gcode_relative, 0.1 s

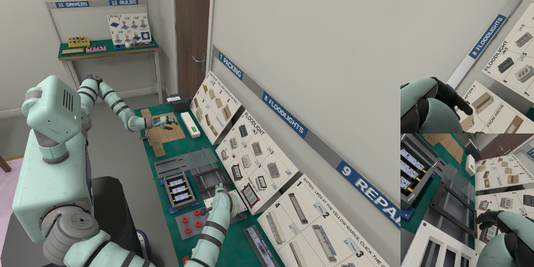R 555 -164 98, 12 3 -99, 38 92 8, 81, tips 13 -26 93, 17 105 93, 3 105 95. L 499 292 168, 76 0 -65, -64 18 -75, 17, tips 13 -19 104, 13 -60 106, 5 -36 62. Base. Camera 268 -573 920, 30 68 -67, 93 -38 4

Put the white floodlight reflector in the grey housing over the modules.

T1 G91 G1 X7.2 Y2.8 Z-1.3 A-0.6 B0.6 C3.8 S80.6
